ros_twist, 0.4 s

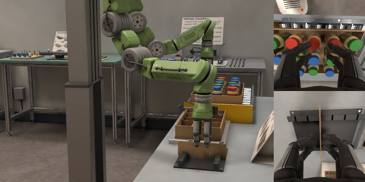R 435 -410 7, 0 -1 -100, 10 99 -1, 15, tips 19 -15 147, 18 16 146, -18 16 147, -18 -16 146. L 442 359 136, 0 0 -100, 10 99 0, 44, tips 18 30 147, 18 -30 147, -18 -30 147, -18 30 147. Base. Camera 454 -1881 474, -17 97 -19, 99 17 -1

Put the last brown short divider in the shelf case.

right_twist: {linear: {x: 0.001, y: -0.002, z: -0.022}, angular: {x: 0.01, y: 0.01, z: 0.00}}
right_gripper: {position: 0.000}
right_thumb: {thumb_x: 0.000, thumb_y: 0.018, thumb_z: 0.000}
right_index: {index_x: 0.000, index_y: -0.017, index_z: 0.000}
right_middle: {middle_x: 0.000, middle_y: -0.018, middle_z: 0.000}
right_ring: {ring_x: 0.000, ring_y: 0.018, ring_z: 0.000}
left_twist: {linear: {x: 0.001, y: -0.001, z: 0.000}, angular: {x: 0.00, y: 0.00, z: 0.00}}
left_gripper: {position: 0.044}
left_thumb: {thumb_x: 0.000, thumb_y: 0.000, thumb_z: 0.000}
left_index: {index_x: 0.000, index_y: 0.000, index_z: 0.000}
left_middle: {middle_x: 0.000, middle_y: 0.000, middle_z: 0.000}
left_ring: {ring_x: 0.000, ring_y: 0.000, ring_z: 0.000}
cmd_vel: {linear: {x: 0.000, y: 0.000}, angular: {z: 0.000}}
